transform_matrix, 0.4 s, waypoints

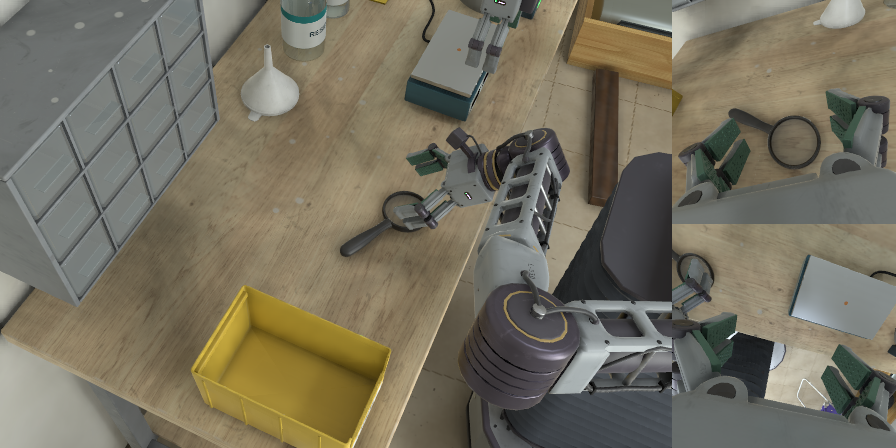R 516 -132 1094, 0 0 -100, 0 -100 0, 112. L 551 109 949, 77 15 -62, 19 -98 0, 104. Camera 390 833 1920, 21 -52 -83, -91 -42 4
right matrix: 1.000 -0.001 -0.001 0.516 -0.001 -1.000 -0.001 -0.132 -0.001 0.001 -1.000 1.094; gripper: 0.112
left matrix: 0.606 0.193 0.771 0.551 0.118 -0.981 0.153 0.109 0.786 -0.002 -0.618 0.949; gripper: 0.104

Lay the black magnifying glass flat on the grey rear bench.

right matrix: 1.000 -0.002 0.000 0.515 -0.002 -1.000 -0.002 -0.133 0.000 0.002 -1.000 1.094
left matrix: 0.606 0.194 0.771 0.509 0.117 -0.981 0.155 0.100 0.787 -0.004 -0.617 1.012
